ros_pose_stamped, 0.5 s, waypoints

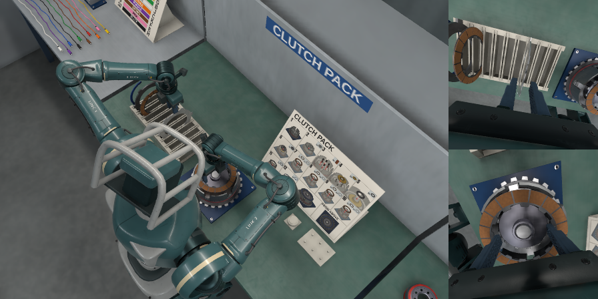R 300 111 979, 0 0 -100, 100 7 0, 85. L 304 401 1060, 0 0 -100, 7 -100 0, 24. Base. Camera -36 -442 2328, 27 40 -88, 82 -58 -1
right_pose: {position: {x: 0.3002, y: 0.1111, z: 0.9786}, orientation: {x: 0.683, y: 0.730, z: -0.001, w: 0.001}}
right_gripper: {position: 0.0854}
left_pose: {position: {x: 0.3038, y: 0.4006, z: 1.0599}, orientation: {x: 0.999, y: 0.034, z: -0.002, w: 0.001}}
left_gripper: {position: 0.0240}
base: {forward: 0.0000, left: 0.0000, turn_left: 0.000}

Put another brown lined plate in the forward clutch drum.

right_pose: {position: {x: 0.2994, y: 0.1138, z: 0.9572}, orientation: {x: 0.683, y: 0.730, z: 0.000, w: 0.000}}
right_gripper: {position: 0.0882}
left_pose: {position: {x: 0.3053, y: 0.3999, z: 1.0214}, orientation: {x: 0.999, y: 0.034, z: -0.002, w: 0.002}}
base: {forward: 0.0000, left: 0.0001, turn_left: 0.000}
